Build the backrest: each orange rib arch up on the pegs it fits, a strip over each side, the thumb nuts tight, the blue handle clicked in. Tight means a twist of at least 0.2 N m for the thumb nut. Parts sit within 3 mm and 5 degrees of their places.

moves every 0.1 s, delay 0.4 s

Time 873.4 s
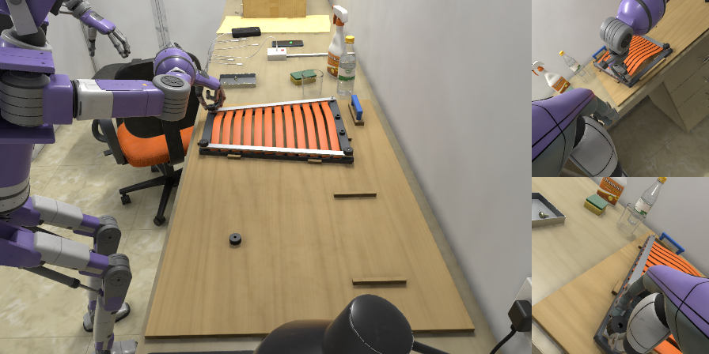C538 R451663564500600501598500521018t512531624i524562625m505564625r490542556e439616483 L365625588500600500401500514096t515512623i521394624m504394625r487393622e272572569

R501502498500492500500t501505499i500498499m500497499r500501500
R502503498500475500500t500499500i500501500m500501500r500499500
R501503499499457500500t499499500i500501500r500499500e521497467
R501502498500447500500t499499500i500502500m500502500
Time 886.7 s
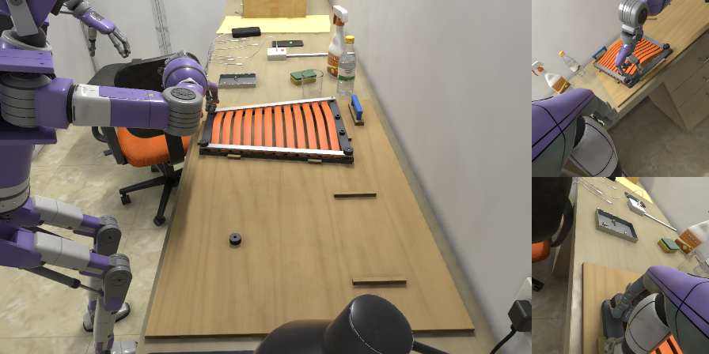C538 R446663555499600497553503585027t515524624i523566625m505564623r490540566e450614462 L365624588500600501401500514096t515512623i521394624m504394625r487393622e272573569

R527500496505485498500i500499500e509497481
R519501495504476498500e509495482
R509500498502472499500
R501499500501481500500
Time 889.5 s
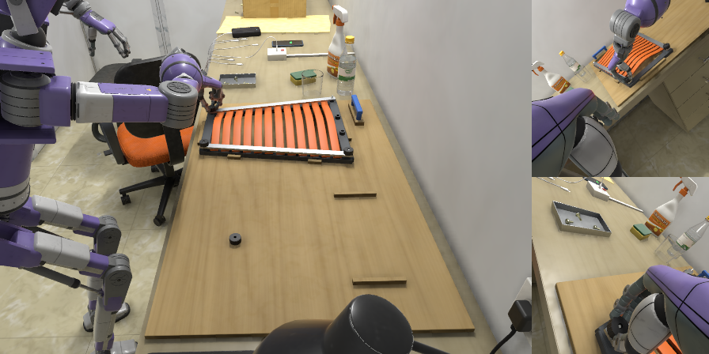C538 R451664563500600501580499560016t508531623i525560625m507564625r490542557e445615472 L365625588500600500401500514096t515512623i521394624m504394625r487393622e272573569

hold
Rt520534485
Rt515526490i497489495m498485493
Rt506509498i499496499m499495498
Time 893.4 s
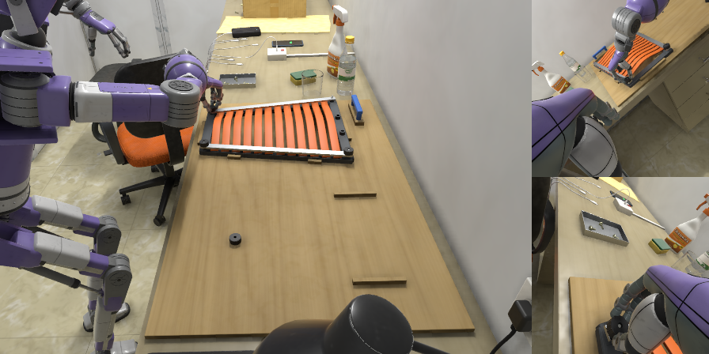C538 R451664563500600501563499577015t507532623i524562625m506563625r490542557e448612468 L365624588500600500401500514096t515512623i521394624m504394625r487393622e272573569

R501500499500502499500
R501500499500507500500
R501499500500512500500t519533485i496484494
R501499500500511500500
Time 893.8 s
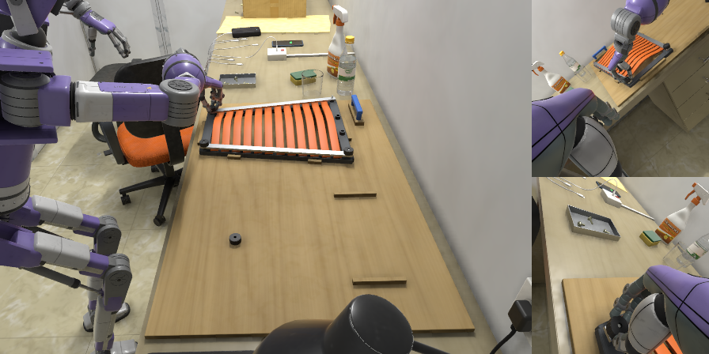C538 R451664563500600501569500572015t507532623i525561625m506563625r490543556e447613470 L365625588500600500401500514096t515512623i521394624m504394625r487393622e272573569

hold
Rt521533484
hold
R500500500499502500500
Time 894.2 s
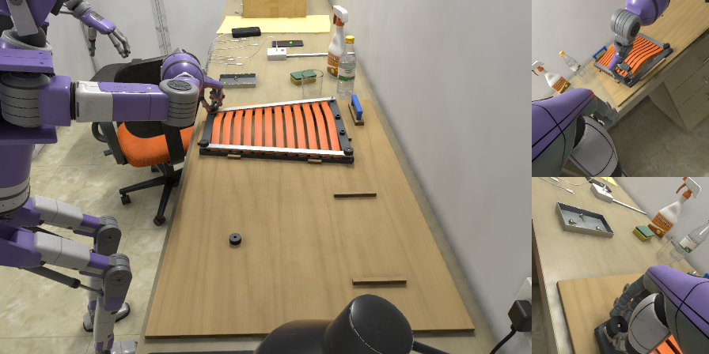C538 R451664563500600501576499565015t508532623i525561625m506563625r490543556e446613471 L365625588500600500401500514096t515512623i521394624m504394625r487393622e272573569

R500500500499508500500t521534484i496483493
R499500501500514501500
R498500502500517501500i495481492m500487493e493499514
R498500503500517500500
R498500503500511500500i494480491
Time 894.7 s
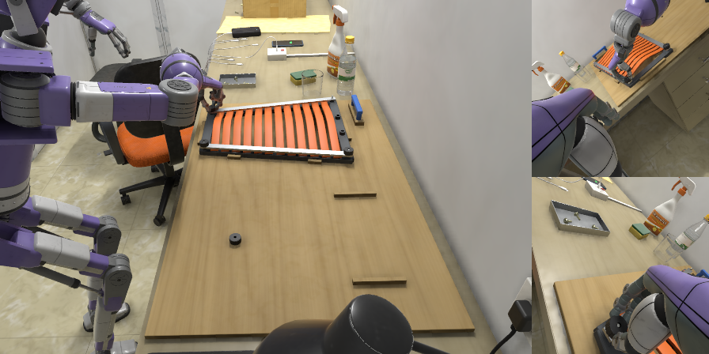C538 R452664563501600501578499563015t509532623i525561625m505562625r490543556e446614472 L365624588500600500401500514096t515512623i521394624m504394625r487393622e272573569

hold
hold
Rt514525490i496485494m500491495
Rt507509498i498495499m500497499
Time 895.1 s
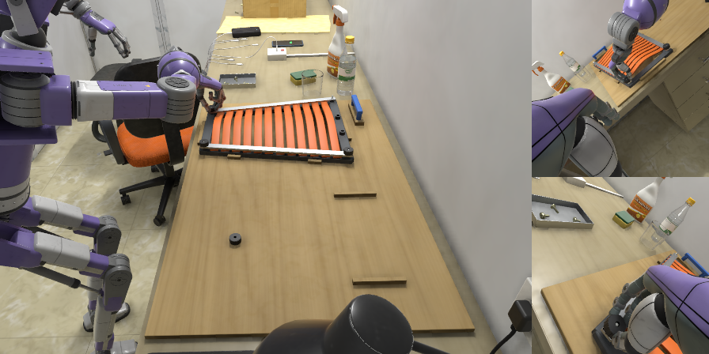C538 R452664563501600501589499546013t509533623i526562625m505559624r490543556e444614476 L365624588500600501401500514096t515512623i521394624m504394625r487393622e272573569

Rt500499500i500501500m500501500
Rt501499500i500501500m500501500
R498500501t501498500i500502500m500502500
Rt502498500i500502500m500503500
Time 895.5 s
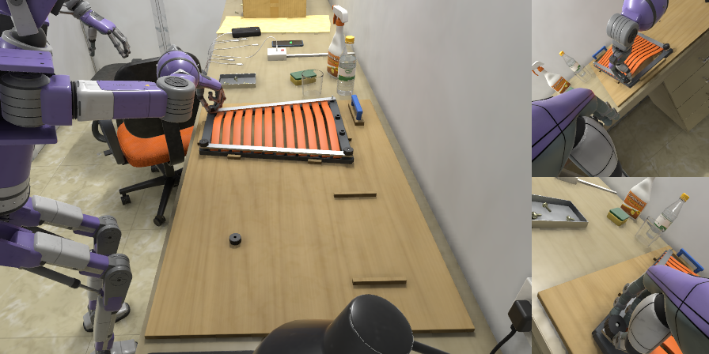C538 R452664563501600501590499543013t508533623i525562625m505559624r490543556e443614477 L365624588500600501401500514096t515512623i521394624m504394625r487393622e272573569

Rt503494500i500506500m500506500r500499502
Rt506493501i499506500m501508501r500499505
Rt506495501i499503500m501508501r500499505
Rt505499501i499500500m502502501r500499506
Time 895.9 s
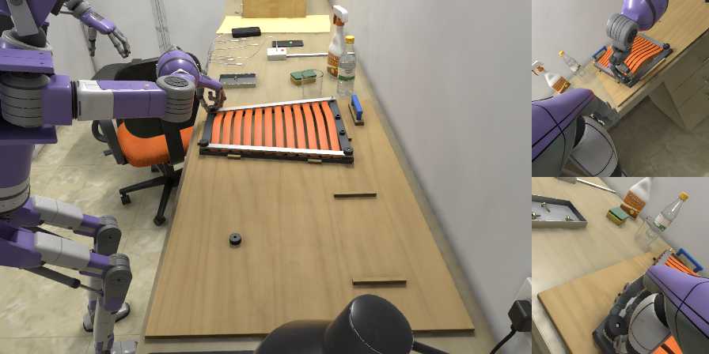C538 R452664563501600501591499542017t506531623i526564625m504561624r490543556e443614477 L365624588500600500401500514096t515512623i521394624m504394625r487393622e272573569

Ri499499500r500499505
Ri499499500r500499504
Rm500499500
hold
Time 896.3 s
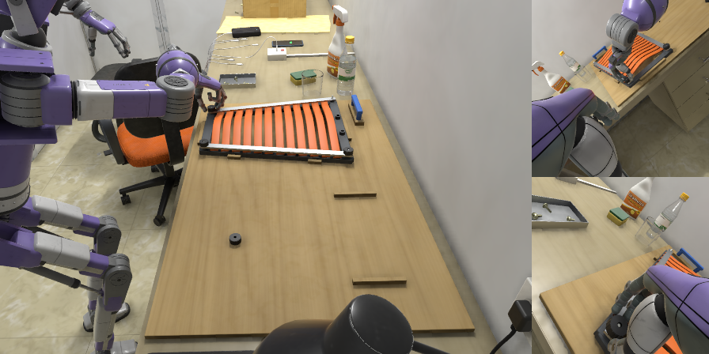C538 R451664563500600501591499542031t512524624i525570625m505570625r490542560e443614478 L365625588500600500401500514096t515512623i521394624m504394625r487393622e272573569

Rm500499500
R500499500t501497500i500503500m500503500
R500497500
R500492500
R501478497500499500500
R502466491500497500500
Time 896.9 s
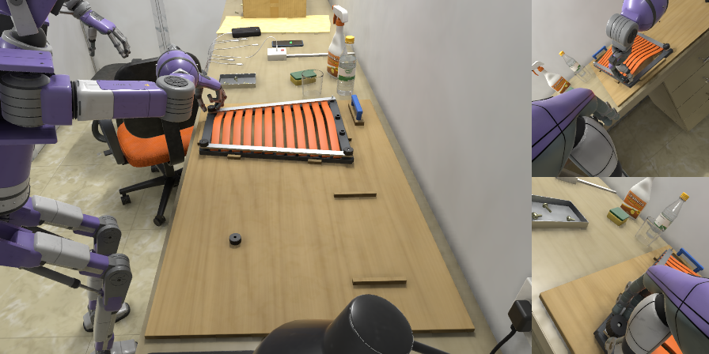C538 R451664563500600501591499542029t514525624i524569625m506569625r490540566e443614478 L365624588500600500401500514096t515512623i521394624m504394625r487393622e272573569

R506471474500491500500e518486471
R509484458500484500500e524491450
R511495449500481500500e523496437
R511499448499481500500e517498435
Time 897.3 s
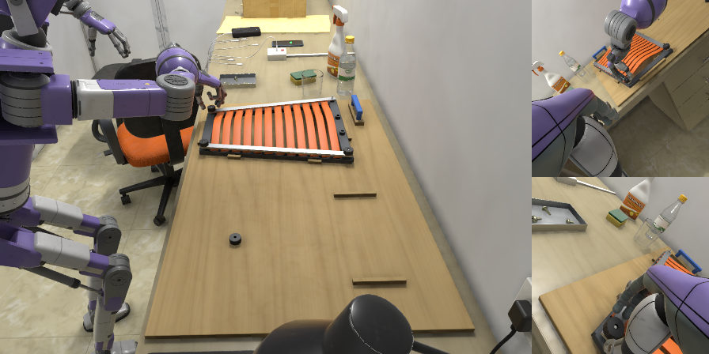C538 R451660563500600501590499543035t515522624i524572625m506572625r490540566e444612477 L365625588500600500401500514096t515512623i521394624m504394625r487393622e272573569

R511501448499481500500e511498434
R511501448499481501500e505498435
R511501447500480501500e500495433
R511501447500480501500
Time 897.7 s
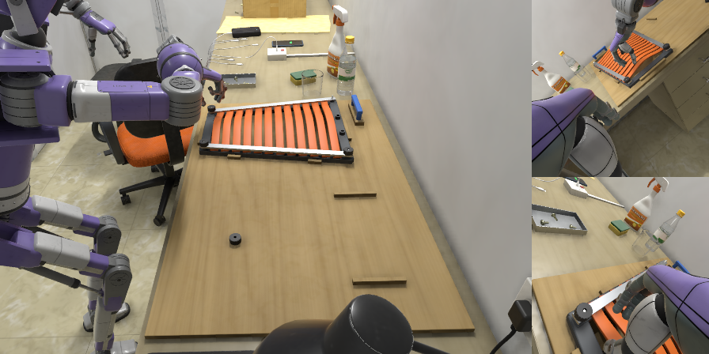C538 R454652548501600501581499559035t515522624i524572625m506572625r490540566e452608459 L365625588500600500401500514096t515512623i521394624m504394625r487393622e272573569

R511501447500480500500
R511500448500481500500
R511500447500481500500
R511501448499481501500
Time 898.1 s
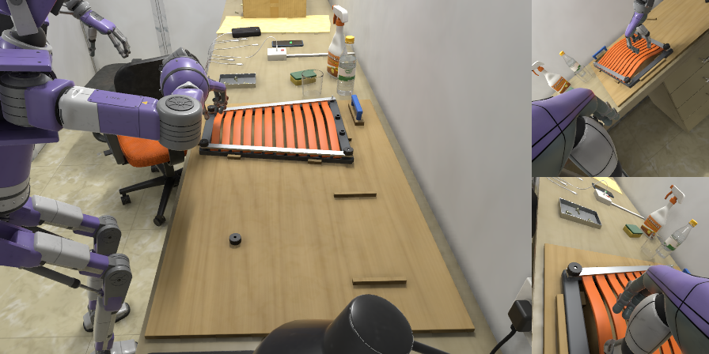C538 R458652530501600500565499576035t515522624i524572625m506572625r490540566e454607432 L365625588500600500401500514096t515512623i521394624m504394625r487393622e272573569

R511501448499481501500
R511501449500481500500e477489461
R512501447500480500500
R512500448500481500500
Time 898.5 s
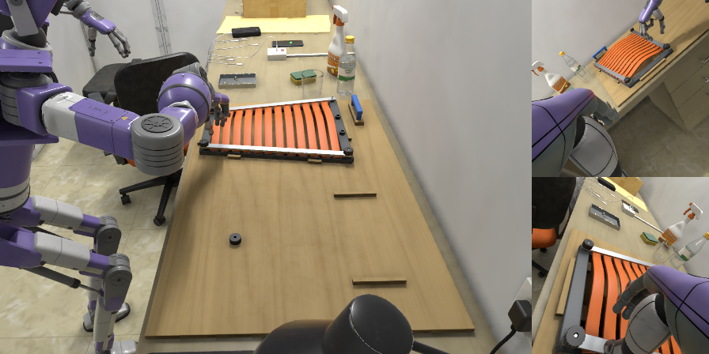C538 R462652506501600501538499593035t515522624i524572625m506572625r490540566e448604408 L365624588500600500401500514096t515512623i521394624m504394625r487393622e272573569

R511501447499480501500
R511501448499480500500
R511501448499480500500
R511501448499481500500
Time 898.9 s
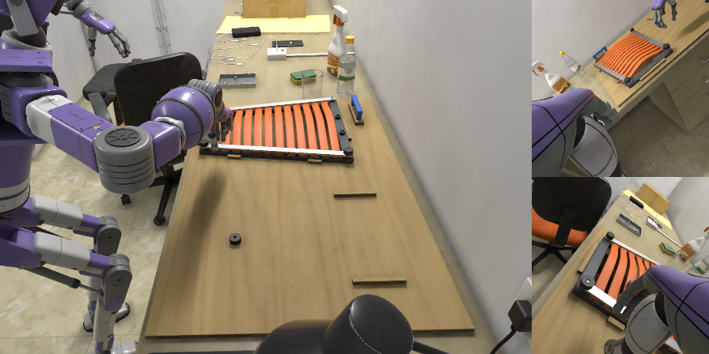C538 R466652484501600501512499599035t515522624i524572625m506572625r490540566e438600391 L365624588500600500401500514096t515512623i521394624m504394625r487393622e272573569

R511501448499480501500
R511501447499480501500
R511501447499480500500
R511502448499481500500
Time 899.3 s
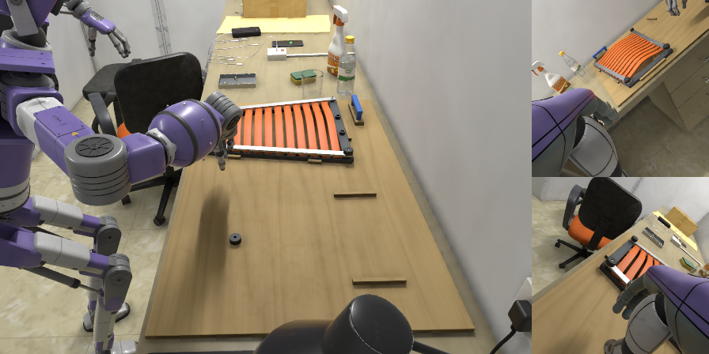C538 R470652463501600501484499599035t515522624i524572625m506572625r490540566e431598383 L365625588500600500401500514096t515512623i521394624m504394625r487393622e272573569

R511501447499480500500
R511503448498480500500e506499505
R510511452498482500500e508501507
R508521461498485500500e508504508
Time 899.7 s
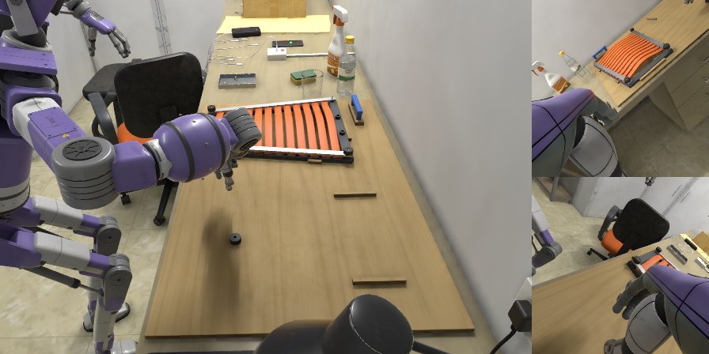C538 R474652442501600502458499591035t515522624i524572625m506572625r490540566e428598380 L365624588500600500401500514096t515512623i521394624m504394625r487393622e272573569

R504530476498491501500
R502531491498496501500
R501522499
hold
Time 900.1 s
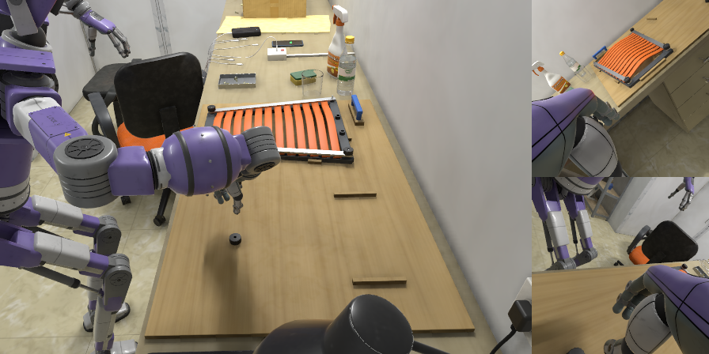C538 R478654421501600502435499576035t515522624i524572625m506572625r490540566e429598381 L365624588500600501401500514096t515512623i521394624m504394625r487393622e272573569

hold
hold
R500507499
R501514498
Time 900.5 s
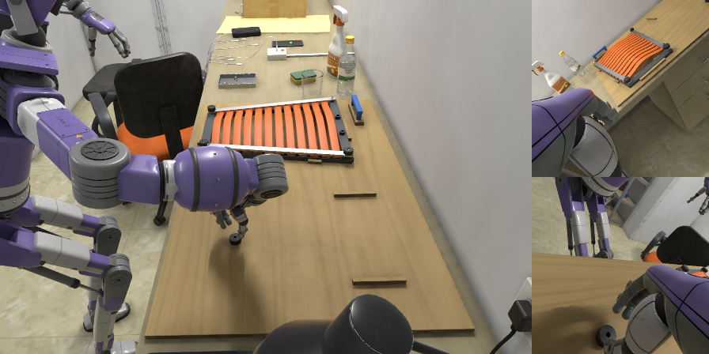C538 R479665415500600501429499571035t515522624i524572625m506572625r490540566e432601384 L365625588500600500401500514096t515512623i521394624m504394625r487393622e272572569

R501516498499500500500
R501512499
R501507500
hold
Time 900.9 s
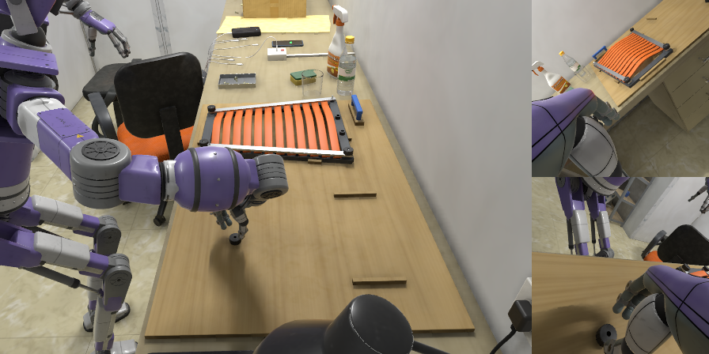C538 R480665415500600501429500571035t515522624i524572625m506572625r490540566e432601384 L365624588500600500401500514096t515512623i521394624m504394625r487393622e272572569

R500500499
hold
hold
hold
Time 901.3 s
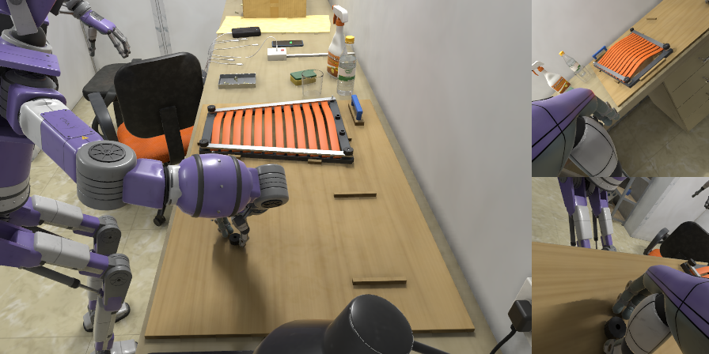C538 R480671414500600500429500571035t515522624i524572625m506572625r490540566e433603385 L365625588500600500401500514096t515512623i521394624m504394625r487393622e272572569

R500500501t500505500i500495500m500495500
hold
R500501501t500505500i500495500m500495500
Rt500504500i500495500m500495500
Rt500504500i500495500m500495500
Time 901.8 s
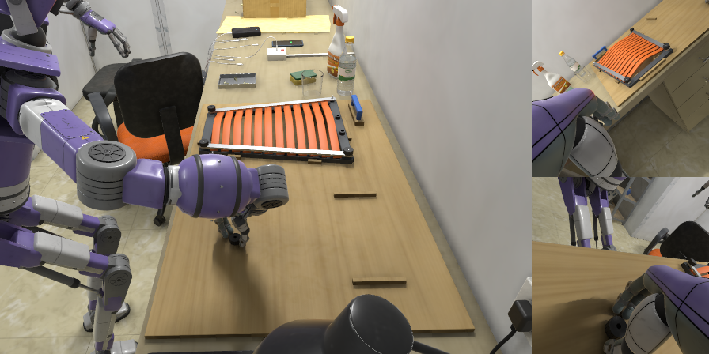C538 R480671414500600500429500571035t515522624i524572625m506572625r490540566e433603385 L365624588500600500401500514096t515512623i521394624m504394625r487393622e272572569

Rt500504500i500495500m500495500
Rt500501500i500499500m500499500
Rt500509498i499497499m500496498r500500499
Rt501517495i499493498m499493497r500500497
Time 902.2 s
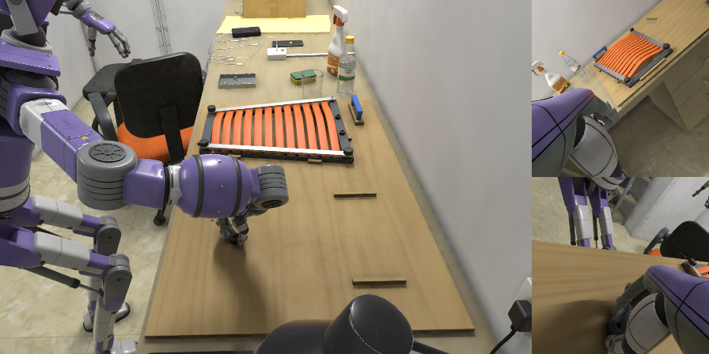C538 R480671414500600500429500571022t515528624i524565625m506565625r490540566e433603385 L365625588500600500401500514096t515512623i521394624m504394625r487393622e272572569

R500499500t502522493i498490497m499490496
R500496500t502520493r500500497
R500490500t502521493i498489496m500488495r500500497
R500475500
R501462501500502500500t501520493r500500497
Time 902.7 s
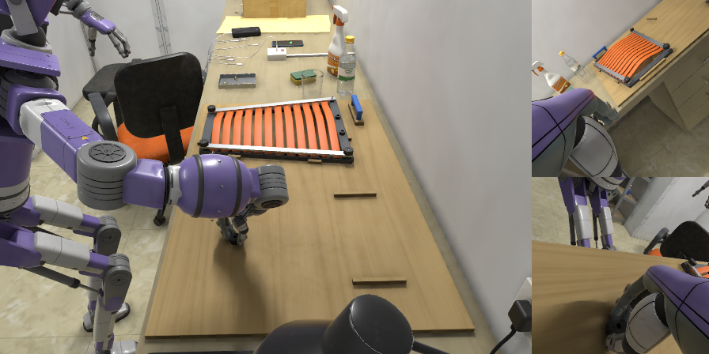C538 R480671414500600500429500571019t515529624i524563625m506564625r490540564e433603385 L365625588500600500401500514096t515512623i521394624m504394625r487393622e272572569

R507462503500508500500
R513471504500514500500r500501497
R517483506500518500500
R517492507500519500500
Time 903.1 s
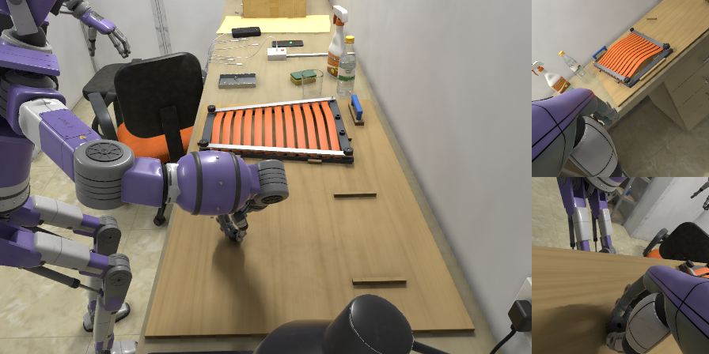C538 R480666414500600500429500571018t516530624i523562625m506563625r490540561e432602384 L365625588500600500401500514096t515512623i521394624m504394625r487393622e272572569

R517498506500519500500i499490497r500501499
R518499506501520500500
R517500506501519500500
R518500506500519500500r500501499
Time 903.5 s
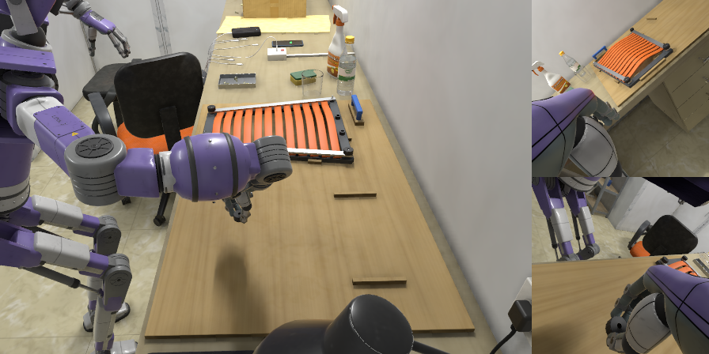C538 R484654416500600499442501582018t515530624i523562625m506563625r490541557e432599384 L365624588500600500401500514096t515512623i521394624m504394625r487393622e272572569

R517500506500519499500e500496499
R517500507500519499500
R517499506500520499500
R517500506500519500500
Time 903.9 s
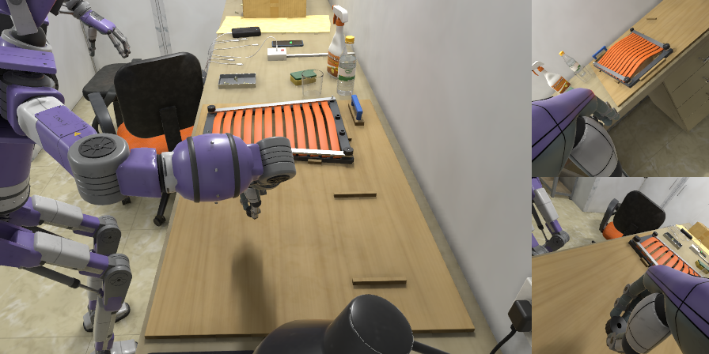C538 R492653418500600500467500594018t515530624i524562625m506563625r490542556e432599385 L365624588500600500401500514096t515512623i521394624m504394625r487393622e272572569

R518500506500519500500
R518500507500519499500
R518500506500520499500
R517500506500519499500
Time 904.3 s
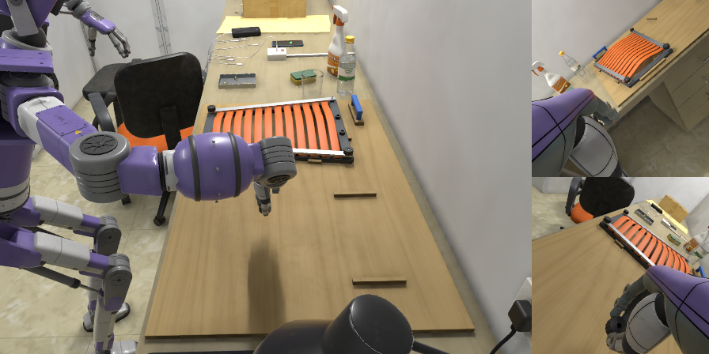C538 R499653421500600500494500600018t515530624i524562625m506563625r490543555e433599385 L365624588500600501401500514096t515512623i521394624m504394625r487393622e272573569

R517500506501519499500
R517500507500519499500
R517500506500520500500
R517500507500519500500
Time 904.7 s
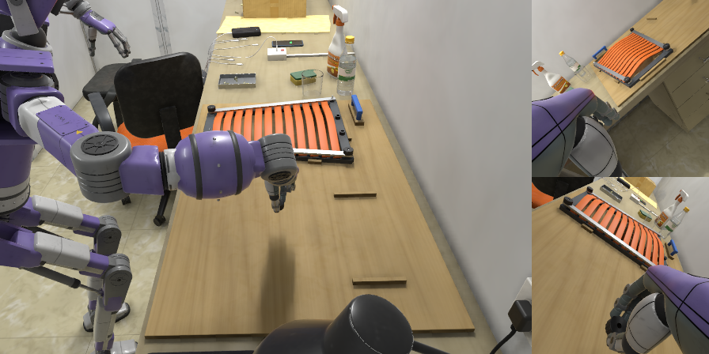C538 R506653423500600499521501598018t515530624i524562625m506563625r490543555e433599385 L365624588500600500401500514096t515512623i521394624m504394625r487393622e272573569

R517500506500519499500
R517499506500518499500
R510499504500511499500
hold
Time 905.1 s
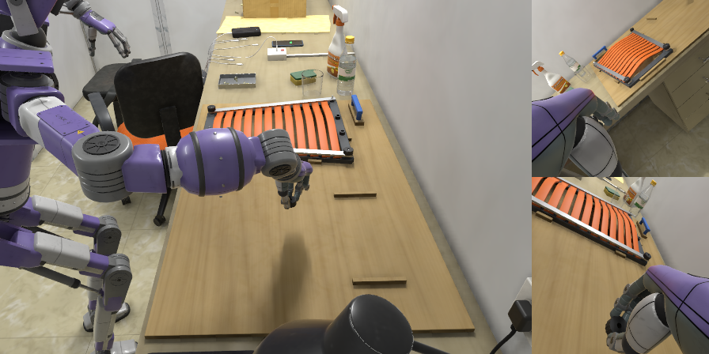C538 R513653426500600500547500588018t515530624i524562625m506563625r490543555e434599386 L365624588500600501401500514096t515512623i521394624m504394625r487393622e272573569

hold
R500500499
hold
B501500501
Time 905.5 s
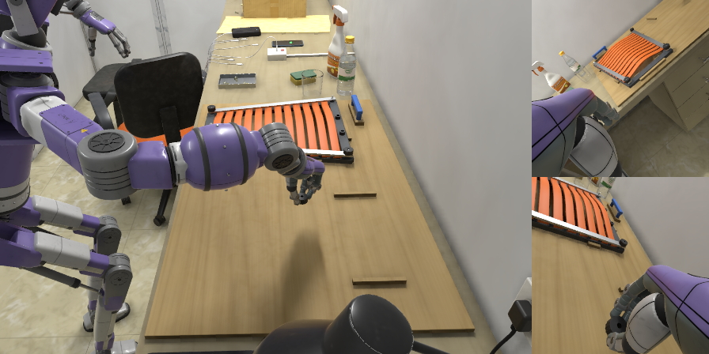C538 R519653428500600500566500576018t515530624i524562625m506563625r490543555e435599387 L365624588500600501401500514096t515512623i521394624m504394625r487393622e272573569

B506500507
B514500519
B525501534
B535501548
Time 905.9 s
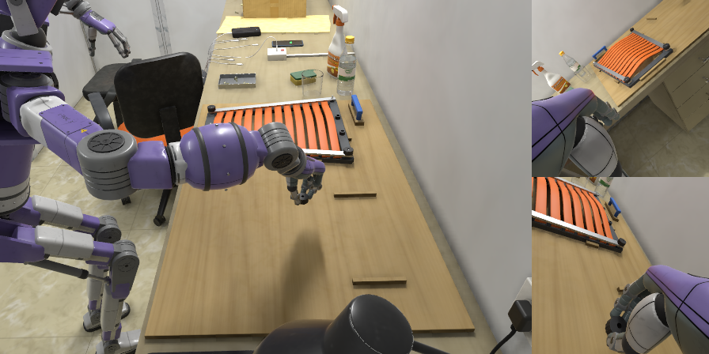C538 R520653428501600500567500575018t515530624i524562625m506563625r490543555e435599387 L365624588500600500401500514096t515512623i521394624m504394625r487393622e272573569

B544502558
B550503567
B556504575
B558504579
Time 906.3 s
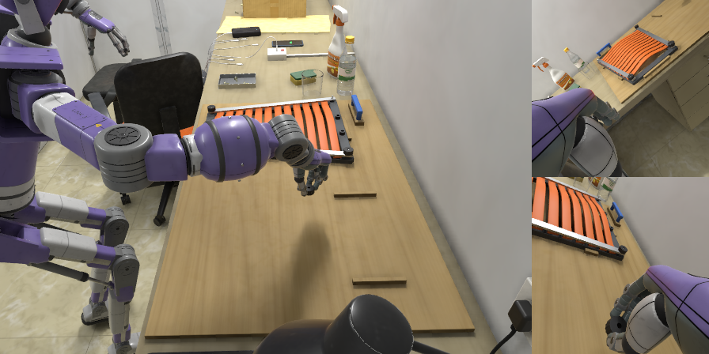C538 R526653439501600500563499578018t515530624i524562625m506563625r490543555e444599394 L363624591500600501400500509096t515512623i521394624m504394625r487393622e272573568

B558504578
B557504578
B553503572
B548503566
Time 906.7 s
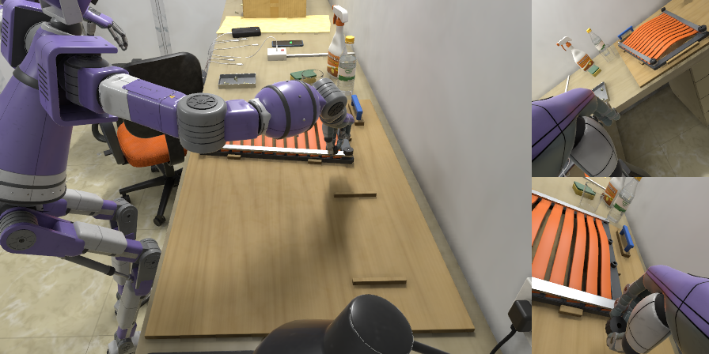C538 R544653478501600500550500587018t515530624i524562625m506563625r490543555e474599426 L359624603500600501400500493096t515512623i521394624m504394625r487393622e273573564

B541502557
B533502545
B523501531
B512500516
